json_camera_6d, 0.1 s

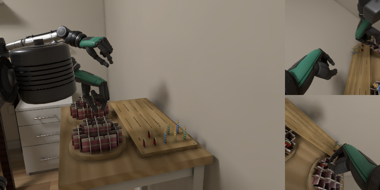R -144 41 782, 15 97 19, 96 -19 19, 2, tips 15 35 124, 16 59 126, 7 44 74, -10 40 66, -22 39 59. L -135 -128 931, 61 77 19, -64 34 69, 4, tips 15 -33 124, 16 -61 126, 6 -44 74, -10 -40 66, -21 -39 59. Base. Camera 355, -1 -96 -28
{"right": {"position": [-0.144, 0.041, 0.782], "rotation": [-0.220, -0.153, 0.964, 0.964, -0.187, 0.190], "gripper": 0.002, "thumb": [0.015, 0.035, 0.124], "index": [0.016, 0.059, 0.126], "middle": [0.007, 0.044, 0.074], "ring": [-0.010, 0.040, 0.066], "little": [-0.022, 0.039, 0.059]}, "left": {"position": [-0.135, -0.128, 0.931], "rotation": [-0.464, 0.546, -0.698, -0.638, 0.340, 0.691], "gripper": 0.004, "thumb": [0.015, -0.033, 0.124], "index": [0.016, -0.061, 0.126], "middle": [0.006, -0.044, 0.074], "ring": [-0.010, -0.040, 0.066], "little": [-0.021, -0.039, 0.059]}, "base": [0.000, 0.000, 0.000]}

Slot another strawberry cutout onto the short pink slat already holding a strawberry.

{"right": {"position": [-0.113, 0.033, 0.760], "rotation": [-0.219, -0.152, 0.964, 0.964, -0.186, 0.189], "gripper": 0.002, "thumb": [0.016, 0.035, 0.124], "index": [0.015, 0.059, 0.126], "middle": [0.007, 0.044, 0.074], "ring": [-0.010, 0.040, 0.066], "little": [-0.022, 0.039, 0.059]}, "left": {"position": [-0.134, -0.127, 0.931], "rotation": [-0.464, 0.546, -0.697, -0.638, 0.339, 0.691], "gripper": 0.005, "thumb": [0.015, -0.033, 0.124], "index": [0.016, -0.061, 0.125], "middle": [0.006, -0.044, 0.074], "ring": [-0.010, -0.040, 0.066], "little": [-0.021, -0.039, 0.059]}, "base": [0.000, 0.000, 0.000]}
